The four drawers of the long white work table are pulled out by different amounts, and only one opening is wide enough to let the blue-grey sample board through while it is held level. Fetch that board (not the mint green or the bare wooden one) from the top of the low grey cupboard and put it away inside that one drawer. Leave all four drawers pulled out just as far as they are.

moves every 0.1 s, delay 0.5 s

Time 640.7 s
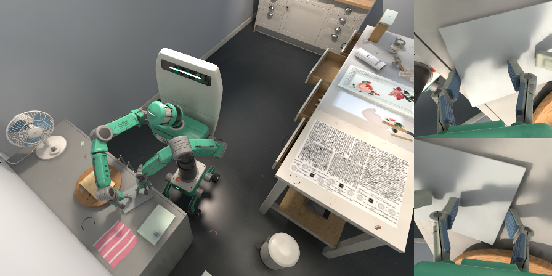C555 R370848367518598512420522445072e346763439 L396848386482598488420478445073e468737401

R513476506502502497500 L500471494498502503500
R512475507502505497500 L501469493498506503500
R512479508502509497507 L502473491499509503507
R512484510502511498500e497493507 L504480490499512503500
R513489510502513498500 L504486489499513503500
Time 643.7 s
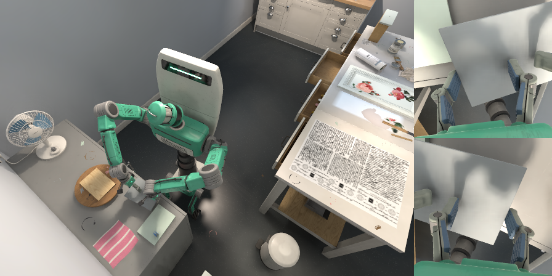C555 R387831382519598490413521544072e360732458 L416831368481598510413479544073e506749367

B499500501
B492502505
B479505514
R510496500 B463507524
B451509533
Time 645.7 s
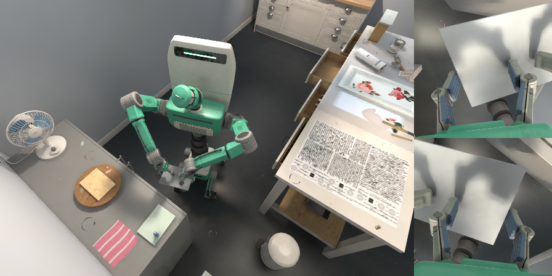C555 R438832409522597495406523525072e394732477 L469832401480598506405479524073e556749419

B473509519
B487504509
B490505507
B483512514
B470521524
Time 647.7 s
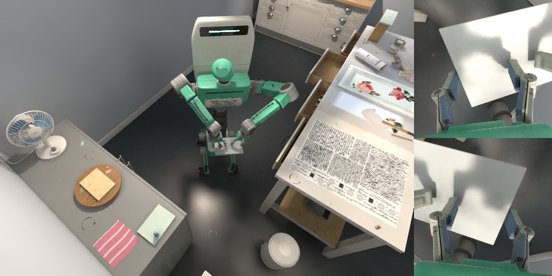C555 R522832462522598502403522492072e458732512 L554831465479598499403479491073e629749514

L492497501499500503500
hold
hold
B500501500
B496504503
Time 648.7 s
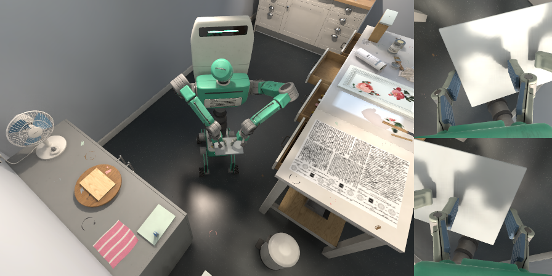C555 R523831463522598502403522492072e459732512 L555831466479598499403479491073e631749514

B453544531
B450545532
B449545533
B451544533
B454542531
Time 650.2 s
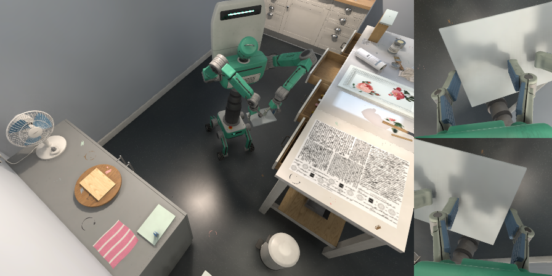C555 R593831528520598506408521468072e517732558 L623831538479598493408478468073e683749602

B473550525
B470555528
B468558531
B467558532
B467558531
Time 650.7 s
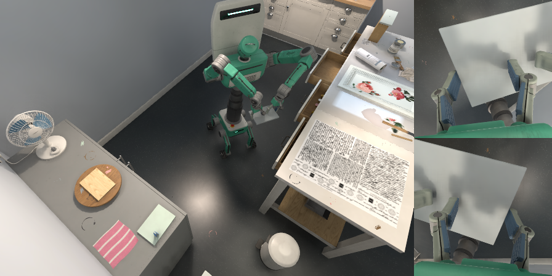C555 R601831535521597508409523465072e526732564 L631831547481598493409480464073e691749613

B469556530
B471553528
B474547525
B479540521
B484530516
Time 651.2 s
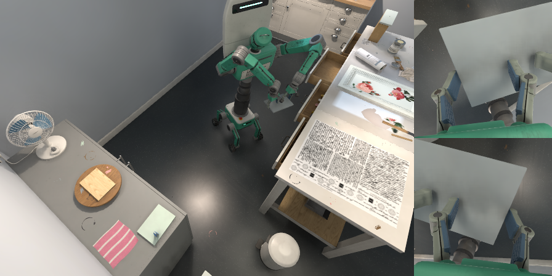C555 R637831566519598510413521455072e557731585 L666831581480598490413478455073e715749651

B489520511
B495509505
B498507504
B498514507
B496528513
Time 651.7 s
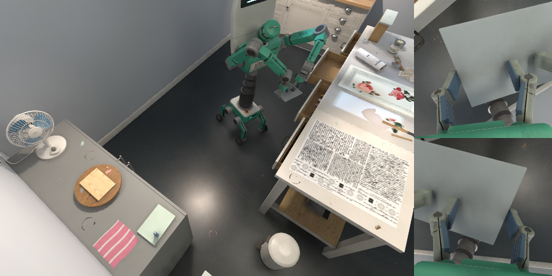C555 R663831594518598511418521447072e581732606 L690831611481598488418478447073e733749686

B495541519
B493551524
B491558527
B489563530
B488565532
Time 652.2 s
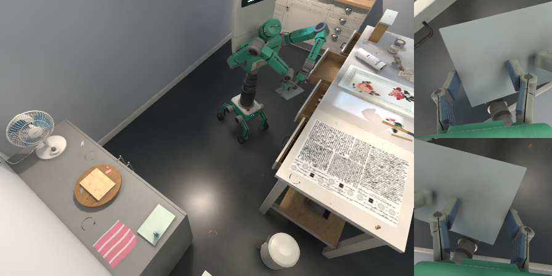C555 R667832599519597513419523446072e587732611 L693831617483598489419480445073e737749696

B488566533
B489565533
B489562531
B490555528
B492548524
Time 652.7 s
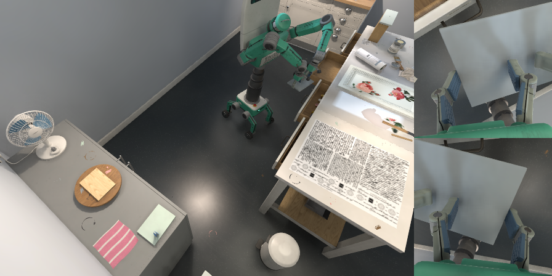C555 R700831627516598514425521438072e617732629 L725831647483598486425478438073e758749727

B494539519
B496528514
B497515508
B500507503
B504510502
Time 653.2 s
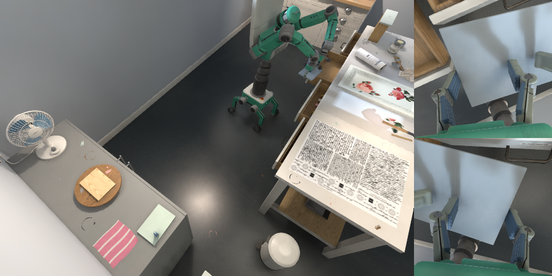C555 R731831659515598515432521430072e648732652 L754831682484598484432478430073e777749765

B508521504
B511534506
B515546509
L502497504 B518555511
B520560512
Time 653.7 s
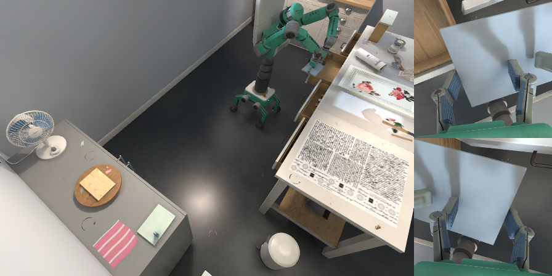C555 R740831670515598516434522428072e659732662 L762831694485598484435478428073e784749780

B521563512
B521563513
B521562513
B520559512
B519556511
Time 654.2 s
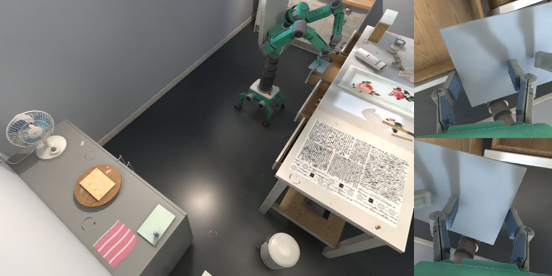C555 R762831683514598517437522426072e680732673 L783831707486598484437479426073e801749794

B516549510
B514540509
B510529506
B506517504
hold
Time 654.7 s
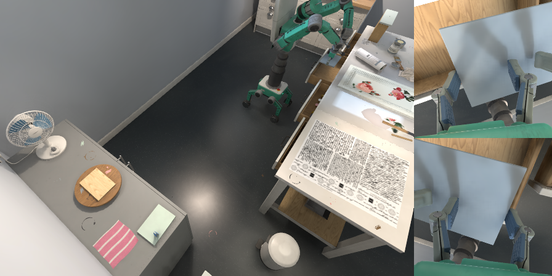C555 R795831705513598517440521423072e713732690 L815831730486598483440478423073e829749817

hold
hold
hold
hold
hold
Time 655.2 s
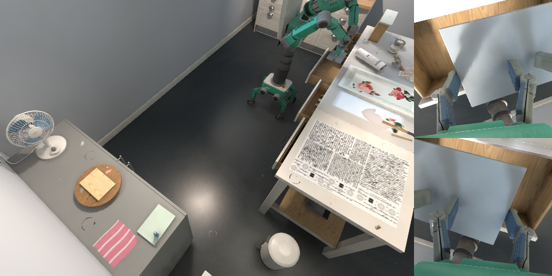C555 R812831717513598517442521422072e732731700 L831831743486597482442478422073e844749830

hold
hold
hold
hold
R507505512502499498500 L497505499
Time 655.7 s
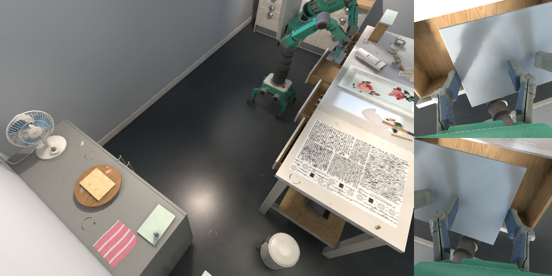C555 R811831715513598518442522422072e732732700 L830831741487598483442479421073e844749830

R510515517 L501514504
R511530517502499498500 L501528505
R509540512 L499538502497499501500e510518493
R505546509 L496544497
R503546508 L495545494
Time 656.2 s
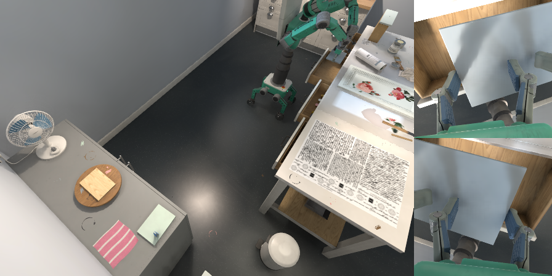C555 R811831716513598517442522422072e732732701 L830831742487598483442478421073e844749831

R502546507 L495545494
R503546507 L494545495e507526481
R504546506 L494545495
R504544506 L495543495
R504538506 L494537494
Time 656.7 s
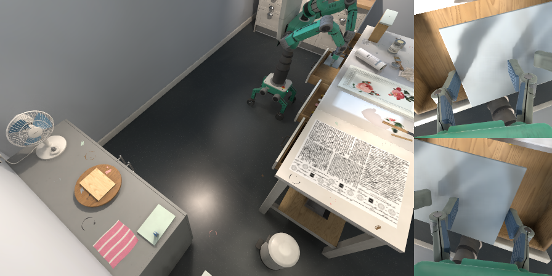C555 R814850719513598518442522421072e742739701 L833850745487598483443478421073e848755830

R505531507 L494530495
R504522507 L494521495e504520490
R503514507 L495514494
R503507507 L495507493
R503503507 L494503494
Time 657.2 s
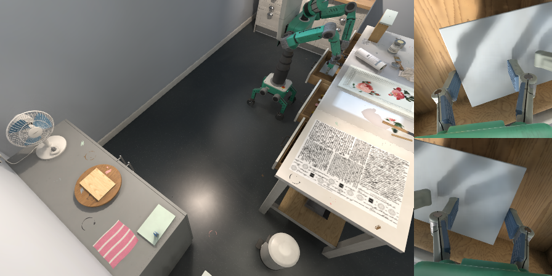C555 R814875719513598518443522421072e754752700 L833874745487598482443478421073e850765820

hold
hold
R501499503 L497499497
R498499499 L499499501
R496498496 L502498505
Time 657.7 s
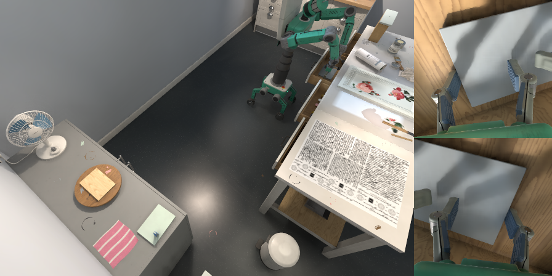C555 R814884719513598518443522421072e760760700 L833884745487598483443478421073e851772816

R494495494501500499514 L504495508
R494487495 L503487507
R496477497 L501476504
R498464499e484481496 L500464503
R498453498500500500486 L501454505
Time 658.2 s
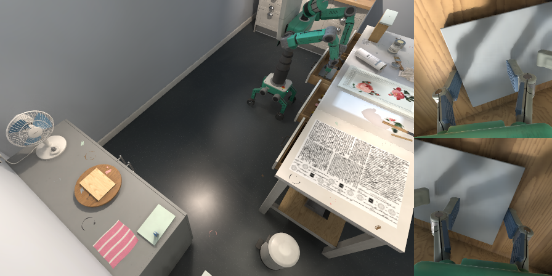C555 R814884719514597519443524421069e759761700 L833884746487597481443477421070e851772816

R495449497 L501450505e500481525
R494450496 L501449505
R493452496 L501451506
R492452495500499501535 L501451508501500500540e497483524
R489451495 L500451511501500500540
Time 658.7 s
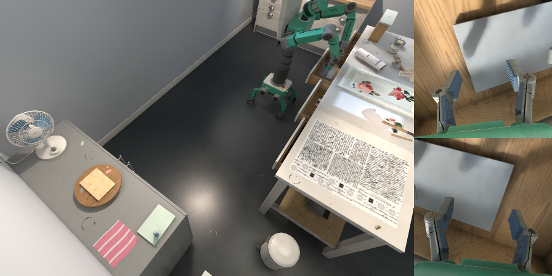C555 R812873717515597519443524421084e754754697 L835873749486597480443476421070e852767823

R487452494500500500500 L501451515500500501540
R482453495 L500453519500500501537
R478455495 L498456522e495488532
R474464497 L494465524
R474475498 L492477524
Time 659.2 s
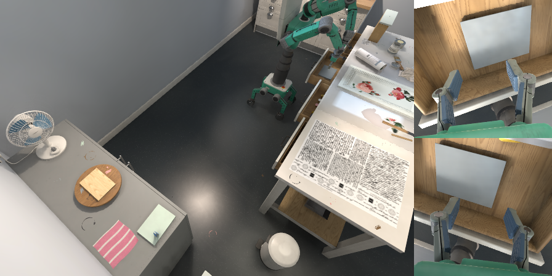C555 R809848715514597519443524421070e740739697 L836848752487597480443476421071e850755836

R483487499 L495489515
L498496505
hold
hold
hold
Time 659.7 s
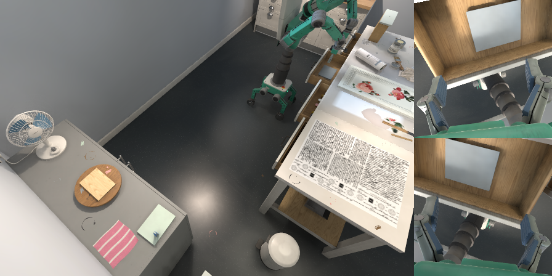C555 R799827712515597519443524421113e721727697 L835827763486597480443475421111e847747853

R498498501
hold
hold
hold
hold
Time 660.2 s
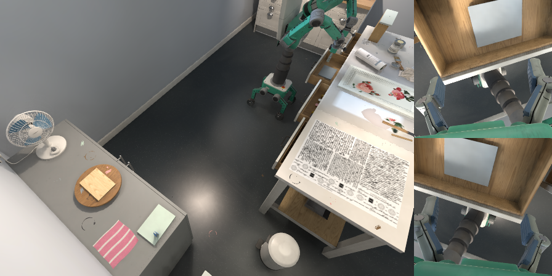C555 R796825712515597519443524421114e717725697 L834825766486597480443476421114e846746857

hold
hold
hold
hold
hold
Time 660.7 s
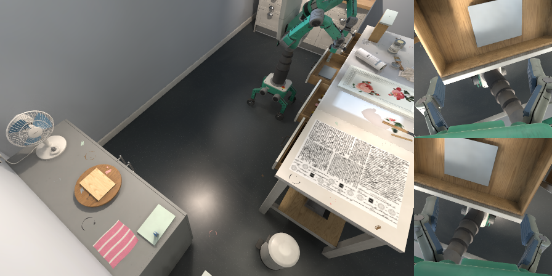C555 R796825712515597519443524421113e716725698 L834825766486597480443476421114e846746857

hold
hold
hold
hold
hold
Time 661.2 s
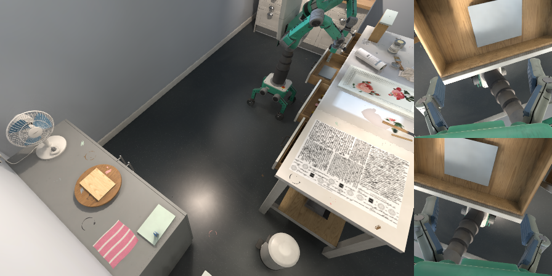C555 R796825712515597519443524421113e717725698 L834825766486597480443476421114e846746857

done
